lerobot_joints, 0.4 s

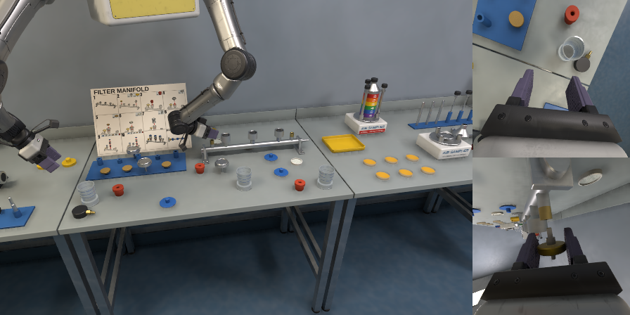R joints -39 3 -34 84 -64 -98 144, -14 -205 123, 3 -86 -52, 100 3 -1, 42. L joints -50 39 4 102 70 -61 61, 56 385 161, -13 -48 -87, -97 26 0, 57. Torso joints 684. Base. Camera -1057 407 732, 70 -49 -52, -59 -81 -1
{"right_j1.pos": -39.4, "right_j2.pos": 2.6, "right_j3.pos": -34.1, "right_j4.pos": 84.2, "right_j5.pos": -63.8, "right_j6.pos": -98.0, "right_j7.pos": 144.2, "right_grip.pos": 45, "left_j1.pos": -50.3, "left_j2.pos": 39.4, "left_j3.pos": 4.0, "left_j4.pos": 101.6, "left_j5.pos": 70.1, "left_j6.pos": -61.4, "left_j7.pos": 61.1, "left_grip.pos": 61, "t1.pos": 684.4, "forward.pos": 0.0, "left.pos": 0.0, "turn_left.pos": 0.0}

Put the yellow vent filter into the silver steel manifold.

{"right_j1.pos": -39.1, "right_j2.pos": 2.4, "right_j3.pos": -34.1, "right_j4.pos": 82.9, "right_j5.pos": -63.7, "right_j6.pos": -97.5, "right_j7.pos": 144.9, "right_grip.pos": 35, "left_j1.pos": -50.3, "left_j2.pos": 39.4, "left_j3.pos": 4.0, "left_j4.pos": 101.6, "left_j5.pos": 70.2, "left_j6.pos": -61.4, "left_j7.pos": 61.1, "left_grip.pos": 61, "t1.pos": 684.4, "forward.pos": 0.0, "left.pos": -0.2, "turn_left.pos": 0.0}
